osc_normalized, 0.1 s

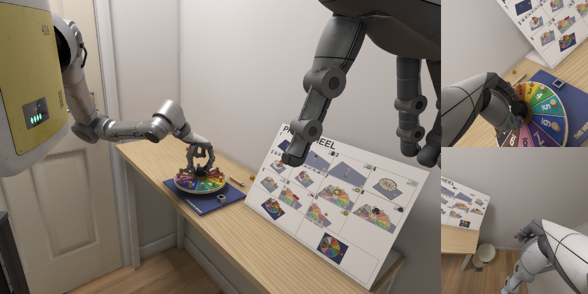R 514 -333 438, 0 0 -100, 100 0 0, 104, tips 9 -10 133, 25 112 135, 7 113 135, -11 113 131. L 446 340 80, 0 -1 -100, -95 -32 1, 33, tips 15 -26 134, 26 -76 135, 7 -75 135, -11 -43 71. Base. Camera 359 -525 519, 17 91 -38, 99 -16 5

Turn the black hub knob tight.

[0.001, -0.003, -0.001, 0.000, 0.000, 0.000, -1.00, 0.000, 0.000, 0.000, 0.000, 0.000, 0.000, 0.000, 0.000, 0.000, 0.000, 0.000, 0.000, 0.000, 0.000, 0.000, 0.004, -0.004, 0.048, 0.50, 0.002, -0.010, 0.000, 0.000, 0.011, 0.000, 0.000, 0.010, 0.000, 0.000, 0.000, 0.000, 0.000, 0.000, 0.000]
